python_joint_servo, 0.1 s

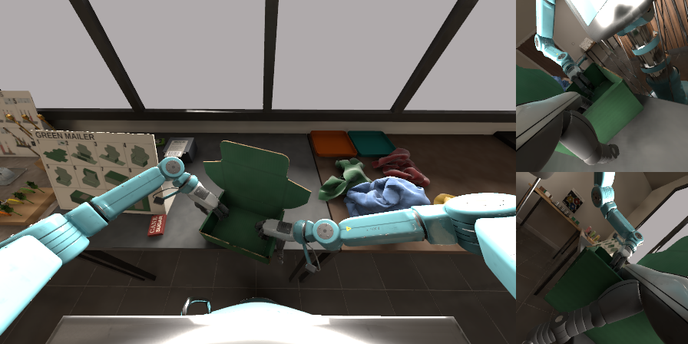R joints 63 39 -115 107 -46 -14 102, 341 -16 866, 15 38 -91, 32 85 41, 60, tips 68 -30 102, 18 33 109, 4 57 126. L joints 46 36 -57 79 96 -76 -85, 412 159 881, -2 -8 -100, 35 93 -9, 44, tips 15 -18 124, 21 -75 125, 4 -79 125. Torso joints 399. Base. Head 0 49. Camera 118 0 1453, 66 0 -75, 0 -100 0
right.servo_j([1.101, 0.687, -2.007, 1.865, -0.803, -0.241, 1.787])
right.gripper.move(0.060)
right.move_thumb(0.068, -0.030, 0.102)
right.move_index(0.018, 0.033, 0.109)
right.move_middle(0.004, 0.057, 0.126)
left.servo_j([0.797, 0.636, -0.998, 1.379, 1.674, -1.318, -1.483])
left.gripper.move(0.044)
left.move_thumb(0.015, -0.018, 0.124)
left.move_index(0.021, -0.075, 0.125)
left.move_middle(0.004, -0.079, 0.125)
torso.move(0.399)
base.move(0.000, 0.000, 0.000)
head.move(0.002, 0.850)

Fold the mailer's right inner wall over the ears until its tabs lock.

right.servo_j([1.108, 0.684, -2.015, 1.864, -0.795, -0.246, 1.785])
right.gripper.move(0.056)
right.move_thumb(0.069, -0.029, 0.101)
right.move_index(0.017, 0.027, 0.103)
right.move_middle(0.004, 0.058, 0.126)
left.servo_j([0.796, 0.635, -0.999, 1.379, 1.674, -1.317, -1.482])
left.move_thumb(0.015, -0.016, 0.124)
left.move_index(0.021, -0.077, 0.125)
left.move_middle(0.004, -0.077, 0.125)
head.move(0.004, 0.849)
